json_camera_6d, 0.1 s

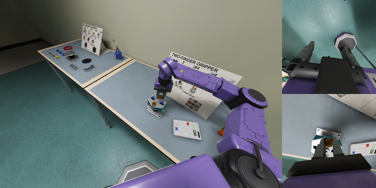R 124 14 601, -1 67 74, 98 17 -14, 25. L -554 94 304, 0 67 74, 97 -19 17, 94. Base. Head -15 48. Camera 1363, 0 -67 -74
{"right": {"position": [0.124, 0.014, 0.601], "rotation": [0.220, -0.725, 0.653, 0.976, 0.168, -0.142], "gripper": 0.025}, "left": {"position": [-0.554, 0.094, 0.304], "rotation": [-0.258, -0.719, 0.646, 0.966, -0.194, 0.170], "gripper": 0.094}, "base": [0.000, 0.000, 0.000], "head": [-0.262, 0.838]}

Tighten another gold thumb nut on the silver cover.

{"right": {"position": [0.124, 0.014, 0.600], "rotation": [0.499, -0.644, 0.580, 0.867, 0.375, -0.329], "gripper": 0.000}, "left": {"position": [-0.555, 0.094, 0.304], "rotation": [-0.258, -0.719, 0.646, 0.966, -0.194, 0.170], "gripper": 0.094}, "base": [0.000, 0.000, 0.000], "head": [-0.262, 0.839]}
